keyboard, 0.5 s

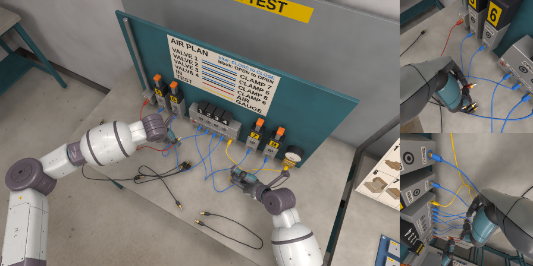R 99 1012 362, -76 4 65, 3 100 -2, 8, tips 24 38 133, 26 79 136, 9 54 93. L -140 1039 500, 51 85 -14, 66 -49 -57, 0, tips 25 -44 133, 27 -70 136, 9 -56 79. Base. Camera 1949, -3 88 47, 100 3 0

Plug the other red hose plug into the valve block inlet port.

L> d39 f21 w49 k2 q10 l4
